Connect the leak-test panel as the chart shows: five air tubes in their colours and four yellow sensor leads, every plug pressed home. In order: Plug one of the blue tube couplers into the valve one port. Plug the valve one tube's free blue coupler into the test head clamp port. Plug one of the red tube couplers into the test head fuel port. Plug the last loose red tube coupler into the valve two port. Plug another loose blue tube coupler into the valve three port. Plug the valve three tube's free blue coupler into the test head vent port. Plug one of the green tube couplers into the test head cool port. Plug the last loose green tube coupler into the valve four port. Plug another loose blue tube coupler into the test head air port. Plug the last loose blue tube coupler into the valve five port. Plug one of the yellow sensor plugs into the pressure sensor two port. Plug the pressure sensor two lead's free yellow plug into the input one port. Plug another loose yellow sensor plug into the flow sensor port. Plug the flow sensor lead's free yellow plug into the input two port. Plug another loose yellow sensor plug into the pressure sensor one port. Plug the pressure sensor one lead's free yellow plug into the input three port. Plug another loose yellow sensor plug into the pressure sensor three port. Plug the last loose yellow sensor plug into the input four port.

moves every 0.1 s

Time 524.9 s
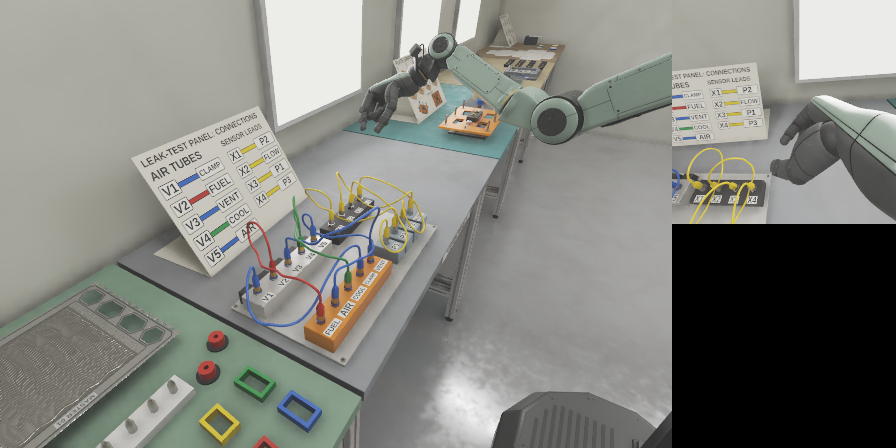C533 R524584501462578451431511571017t519531649i521581650m508553589r487548580e621562445

R519460522503505506500
R530466517502504506500
R540477509501502505500
R546486502500500503500
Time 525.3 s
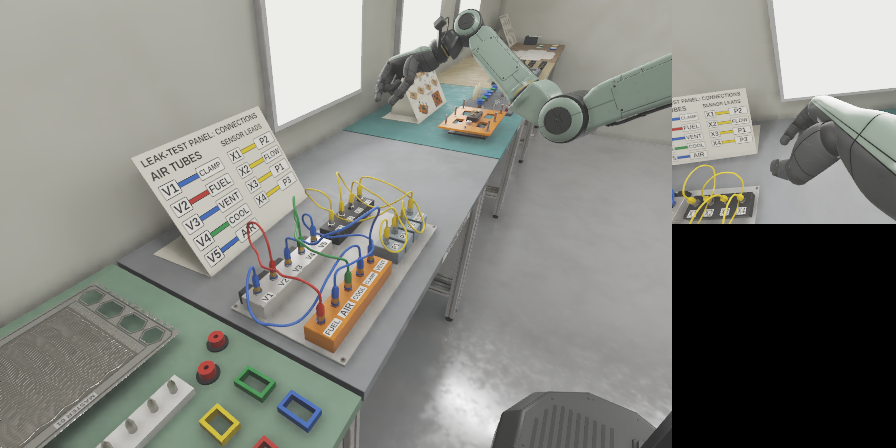C533 R537566510451576458436501577017t519531648i521581650m508553589r487548580e628564448

R549495497499499502500
R551499494498498502500
R551501493498497501500
R551502493498497501500
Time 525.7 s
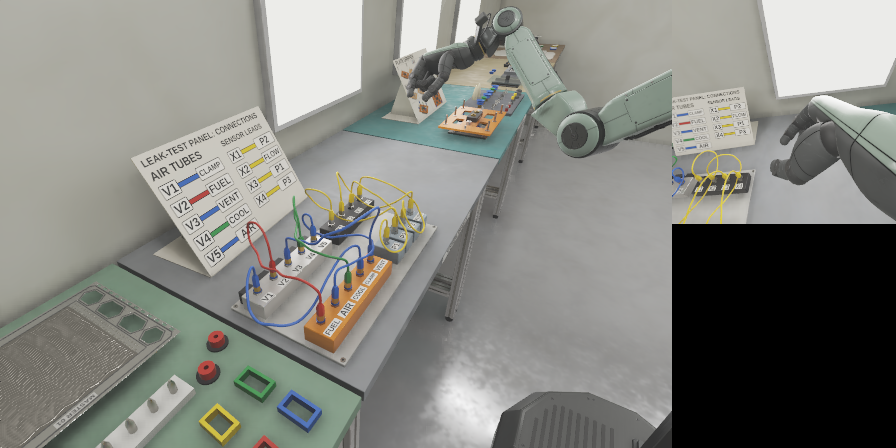C533 R556564508449574457435500576017t519531648i521581650m508553589r487548580e640573447

R551502493497497501500
R551502493497497501500
R549502494498497501500
R545502495
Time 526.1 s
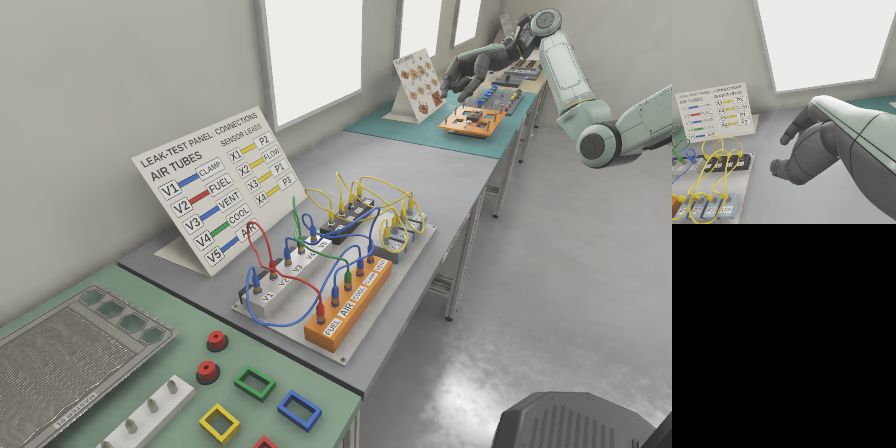C533 R582564505448572454433500574017t519531648i521581650m508553589r487548580e652578445

R537501495498498500500
R525501496498498500500
R513501498
hold
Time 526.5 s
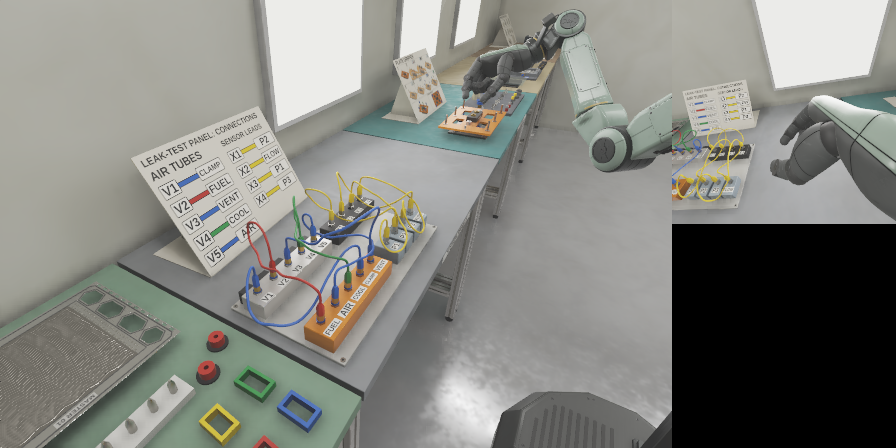C533 R593565503449571452432500573017t519531648i521581650m508553589r487548580e658580444

R500501500
hold
hold
hold
